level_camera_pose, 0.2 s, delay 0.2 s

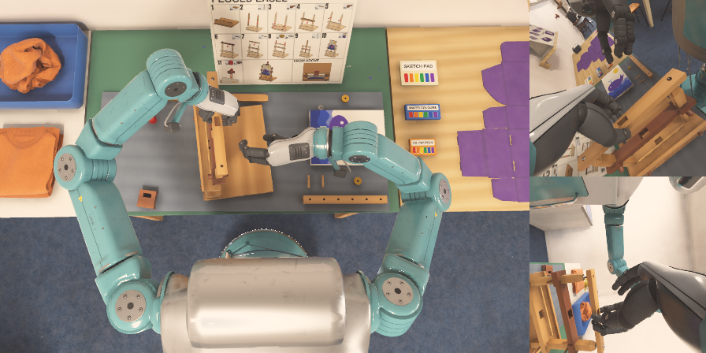R -13 770 213, -62 65 44, -77 -43 -46, 44, tips 15 17 124, 24 77 125, 6 76 125. L -109 826 286, -22 98 -3, -97 -22 -9, 19, tips 16 -29 124, 24 -63 125, 7 -63 126. Base. Camera 1154, 0 98 18, 100 0 0
R497693303438565544423457454044t500500500i500500500m500500500 L473707321478598497403478491019t500500500i500500500m500500500 B500500500

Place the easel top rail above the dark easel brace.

Ri500501500m500499500 L472710321478598497403478491004t500496499i500502499m499502499
